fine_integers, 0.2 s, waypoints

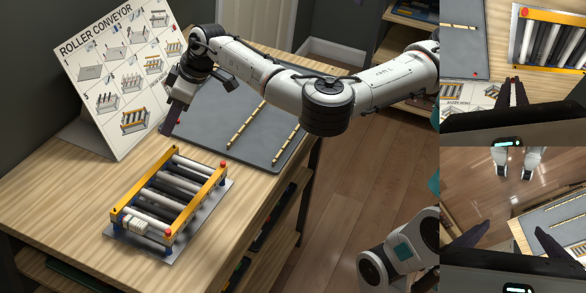R 440 33 1103, 0 0 -100, 0 100 0, 128. L 389 677 927, 24 24 -94, -73 69 -1, 12. Base. Camera -530 1118 1732, 65 -41 -64, -51 -86 4
43956,3281,110268,-3,-31407,-16,12800,38927,67725,92749,-11185,25865,1851,1195,0,0,0

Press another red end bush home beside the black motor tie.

43950,3289,110274,-3,-31415,0,12800,31396,77623,92721,-11278,25818,1913,0,-18,-3,2
